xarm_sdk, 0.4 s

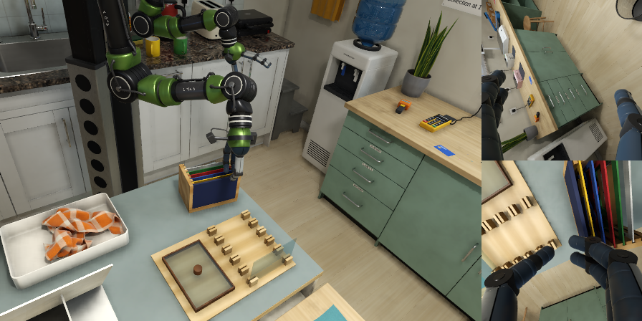R 503 -309 170, -6 -1 -100, -53 84 2, 18, tips 0 -18 145, 12 17 147, -12 17 147. L 404 211 237, 79 -2 -61, -61 2 -79, 126, tips 0 75 145, 12 -74 147, -12 -74 147. Base. Camera 686 -1028 779, -18 78 -60, 94 31 12
right.set_servo_cartesian([502.7, -308.9, 170.0, 178.7, -2.9, -147.6])
right.set_gripper_position(119)
right.move_thumb(0.0, -17.7, 145.1)
right.move_index(11.5, 16.8, 146.7)
right.move_middle(-11.5, 17.3, 146.6)
left.set_servo_cartesian([404.5, 211.3, 237.5, -127.6, 0.0, -91.6])
left.set_gripper_position(850)
left.move_thumb(0.0, 75.2, 145.4)
left.move_index(11.5, -74.0, 146.5)
left.move_middle(-11.5, -74.0, 146.5)
base.move(0.0, 0.0, 0.0)

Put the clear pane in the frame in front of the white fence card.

right.set_servo_cartesian([591.8, -376.0, 156.4, 178.8, -1.8, -145.0])
right.set_gripper_position(118)
right.move_thumb(0.0, -17.4, 145.1)
right.move_index(11.5, 17.0, 146.1)
right.move_middle(-11.5, 17.0, 146.5)
left.set_servo_cartesian([404.5, 211.3, 237.4, -127.6, -0.1, -91.5])
left.move_index(11.5, -74.1, 146.5)
left.move_middle(-11.5, -74.1, 146.5)
base.move(0.1, -0.1, 0.0)
